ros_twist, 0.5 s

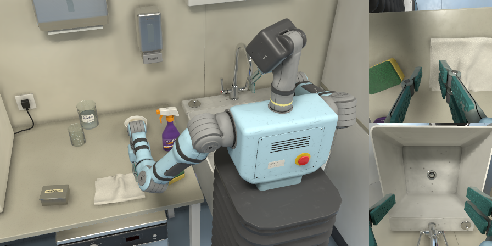R 553 -212 1126, 0 0 -100, 0 100 0, 120. L 371 378 926, -1 0 -100, 4 100 0, 32. Camera -833 472 2077, 78 -18 -60, -24 -97 -2

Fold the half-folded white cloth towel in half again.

right_twist: {linear: {x: 0.000, y: 0.000, z: 0.000}, angular: {x: 0.00, y: 0.00, z: 0.00}}
right_gripper: {position: 0.120}
left_twist: {linear: {x: 0.012, y: 0.015, z: -0.079}, angular: {x: 0.08, y: -0.02, z: -0.09}}
left_gripper: {position: 0.032}
